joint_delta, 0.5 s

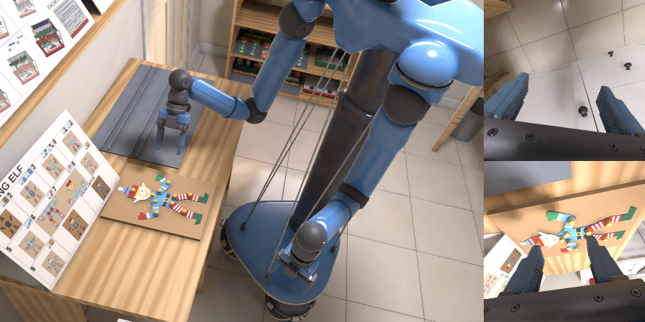R joints 18 7 120 29 -108 -47, 505 -243 126, 38 37 -85, -69 73 0, 60. L joints 15 -1 117 0 -114 0, 407 303 28, 3 1 -100, -26 97 0, 94. Torso joints 654. Base. Camera 964 578 1120, -47 -49 -74, -80 58 13

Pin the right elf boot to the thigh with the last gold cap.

done
